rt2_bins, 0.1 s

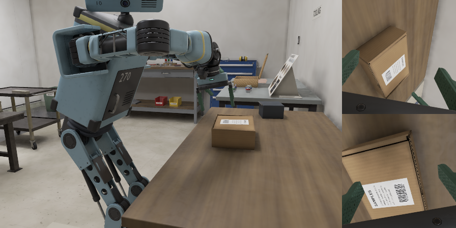R 517 -72 157, 19 0 -98, -98 -3 -19, 108. L 470 216 202, 70 -34 -63, 57 -27 78, 110. Base. Camera 686 -1149 378, -31 92 -23, 95 32 -1

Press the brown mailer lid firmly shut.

0 122 124 136 128 128 127 5 128 128 128 128 128 128 0 128 128 128
